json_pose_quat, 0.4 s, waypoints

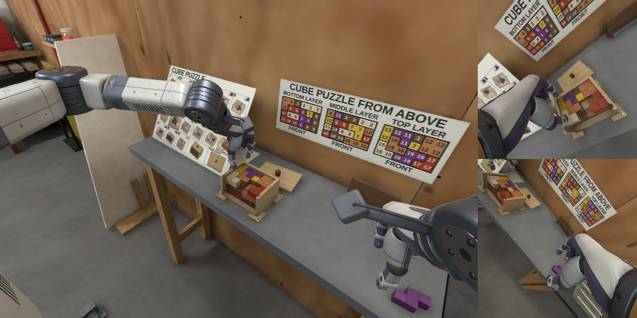R 488 -256 184, 0 -1 -100, 94 33 0, 34, tips 15 13 124, 15 81 125, 7 44 74, -10 40 66, -21 39 59. L 612 120 127, 0 0 -100, -100 0 0, 29, tips 15 -16 125, 15 -77 126, 7 -43 74, -9 -40 65, -22 -39 59. Camera 198 -224 516, 62 53 -59, 65 -76 0
{"right": {"position": [0.488, -0.256, 0.184], "rotation": [0.003, 0.578, 0.816, -0.001], "gripper": 0.034, "thumb": [0.015, 0.013, 0.124], "index": [0.015, 0.081, 0.125], "middle": [0.007, 0.044, 0.074], "ring": [-0.010, 0.040, 0.066], "little": [-0.021, 0.039, 0.059]}, "left": {"position": [0.612, 0.120, 0.127], "rotation": [0.002, 0.707, -0.707, 0.000], "gripper": 0.029, "thumb": [0.015, -0.016, 0.125], "index": [0.015, -0.077, 0.126], "middle": [0.007, -0.043, 0.074], "ring": [-0.009, -0.040, 0.065], "little": [-0.022, -0.039, 0.059]}}

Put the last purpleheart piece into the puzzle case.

{"right": {"position": [0.565, -0.322, 0.094], "rotation": [-0.002, 0.655, 0.756, 0.000], "gripper": 0.035, "thumb": [0.015, 0.012, 0.124], "ring": [-0.010, 0.041, 0.067]}, "left": {"position": [0.527, 0.235, 0.165], "rotation": [0.001, 0.707, -0.707, 0.001], "gripper": 0.030, "thumb": [0.015, -0.015, 0.125], "index": [0.015, -0.077, 0.125], "ring": [-0.009, -0.040, 0.066], "little": [-0.021, -0.039, 0.060]}}
